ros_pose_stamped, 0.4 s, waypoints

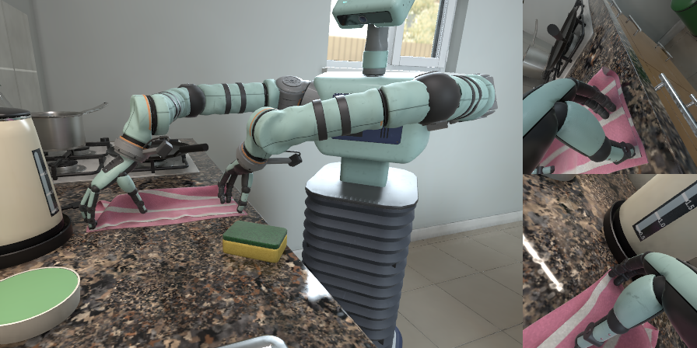R 621 -377 19, -10 7 -99, 83 -55 -12, 77, tips 13 -6 104, 18 85 105, 4 82 105. L 449 -221 14, 14 -12 -98, 48 87 -4, 45, tips 12 -10 105, 18 -68 105, 3 -68 106. Camera 1005 99 266, -87 -40 -28, -42 91 2
right_pose: {position: {x: 0.6208, y: -0.3770, z: 0.0186}, orientation: {x: -0.879, y: -0.472, z: 0.028, w: 0.052}}
right_gripper: {position: 0.0775}
right_thumb: {thumb_x: 0.0127, thumb_y: -0.0065, thumb_z: 0.1044}
right_index: {index_x: 0.0179, index_y: 0.0853, index_z: 0.1047}
right_middle: {middle_x: 0.0042, middle_y: 0.0819, middle_z: 0.1055}
left_pose: {position: {x: 0.4493, y: -0.2214, z: 0.0141}, orientation: {x: 0.248, y: 0.965, z: -0.040, w: 0.082}}
left_gripper: {position: 0.0450}
left_thumb: {thumb_x: 0.0118, thumb_y: -0.0104, thumb_z: 0.1047}
left_index: {index_x: 0.0181, index_y: -0.0679, index_z: 0.1052}
left_middle: {middle_x: 0.0035, middle_y: -0.0681, middle_z: 0.1056}

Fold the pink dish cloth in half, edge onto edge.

right_pose: {position: {x: 0.6231, y: -0.3798, z: 0.0156}, orientation: {x: -0.879, y: -0.472, z: 0.029, w: 0.054}}
right_gripper: {position: 0.0806}
right_thumb: {thumb_x: 0.0128, thumb_y: -0.0064, thumb_z: 0.1044}
right_index: {index_x: 0.0179, index_y: 0.0856, index_z: 0.1046}
right_middle: {middle_x: 0.0027, middle_y: 0.0911, middle_z: 0.1047}
left_pose: {position: {x: 0.4499, y: -0.2217, z: 0.0100}, orientation: {x: 0.247, y: 0.965, z: -0.044, w: 0.079}}
left_gripper: {position: 0.0457}
left_thumb: {thumb_x: 0.0158, thumb_y: -0.0103, thumb_z: 0.1046}
left_index: {index_x: 0.0181, index_y: -0.0680, index_z: 0.1052}
left_middle: {middle_x: 0.0035, middle_y: -0.0682, middle_z: 0.1056}
